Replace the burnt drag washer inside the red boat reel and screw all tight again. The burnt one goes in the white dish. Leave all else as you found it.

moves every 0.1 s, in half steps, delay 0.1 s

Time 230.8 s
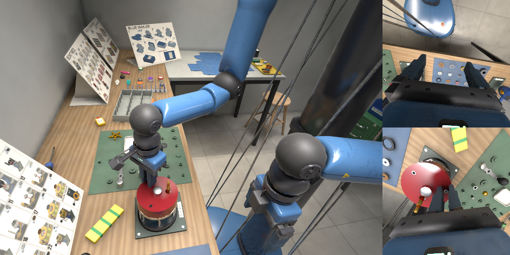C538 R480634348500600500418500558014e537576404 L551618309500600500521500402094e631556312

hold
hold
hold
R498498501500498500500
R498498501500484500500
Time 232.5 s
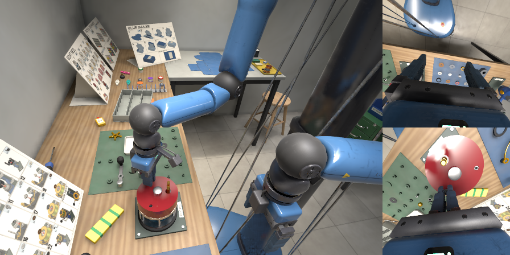C538 R480634348501600500480500402010e537576404 L551618309500600500521500402094e631556312

R497498500501394502500
R497498500498392501500
R497498500498392501500
R497498500500394500500
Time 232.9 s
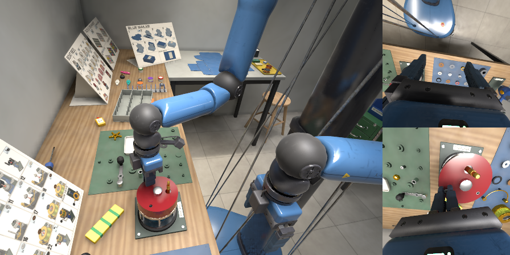C538 R480634348500600500557500418010e537577404 L551618309500600500521500402094e631556312

R497498500500394500500
R497498500498394501500
R497498500498394501500
R497498500500392500500
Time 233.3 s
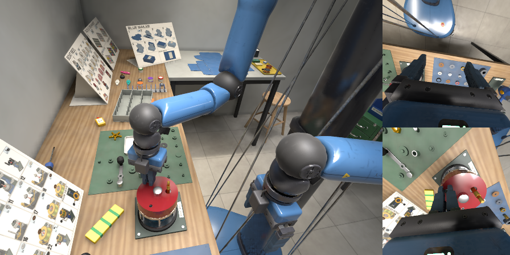C538 R480634348501600500599499484010e537577404 L551618309500600500521500402094e631556312

R497498500501392502500
R499498498498394501500
R499498498498394501500
R499498498498394501500
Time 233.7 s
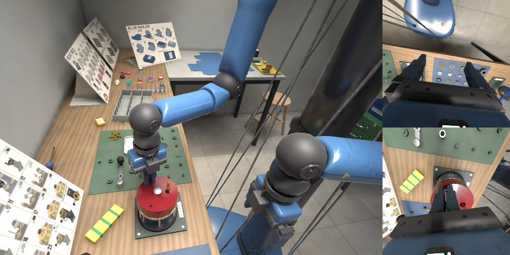C538 R480634348501600500580499561010e537576404 L551618309500600500521500402094e631556312

R499498498500394500500
R499498498500394500500
R499498498498394501500
R498498501498394501500
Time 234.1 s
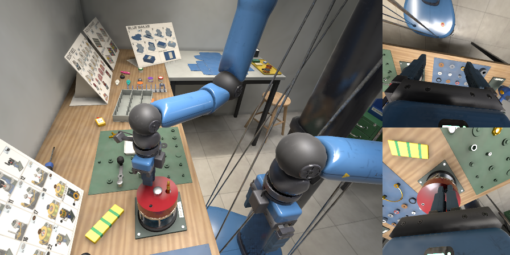C538 R480634348501600500501500600010e537576404 L551618309500600500521500402094e631556312

R498498501498398501500
R500498500500424500500
R500498500500452500500
R498498501500476500500
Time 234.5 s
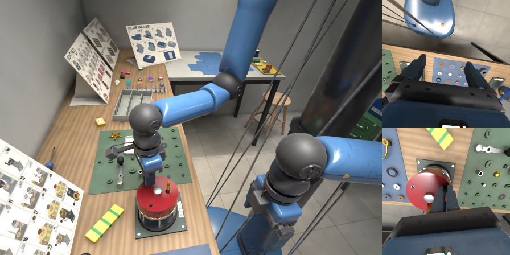C538 R480634348500600500448500586010e537576404 L551618309500600500521500402094e631556312

hold
hold
R498498501500502500514
R498498501500502500507
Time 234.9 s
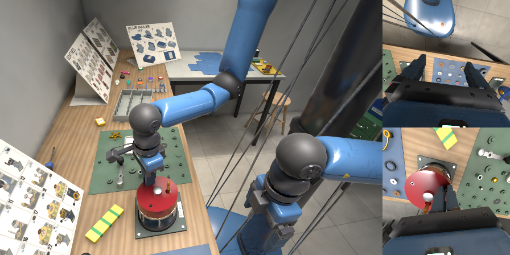C538 R480634347501600500443500582010e537576404 L551618309500600500521500402094e631556312

hold
hold
hold
hold
R502500499500502500500
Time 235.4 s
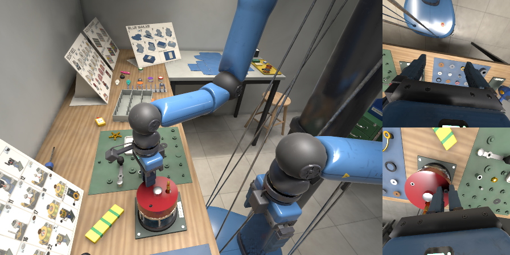C538 R480634348501600500443500582017e537576404 L551618309500600500521500402094e631556312

R502500499500516500500
R500500500500534500500
R500500500500564500500
R500500500500592500500
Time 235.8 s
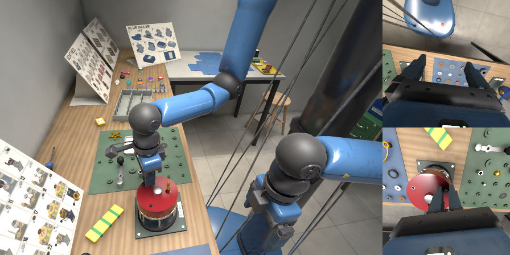C538 R480634347500600500468500595017e537576404 L551618309500600500521500402094e631556312

R501500502500604500500
R501500502500606500500
R500500500500606500500
R500500500500606500500
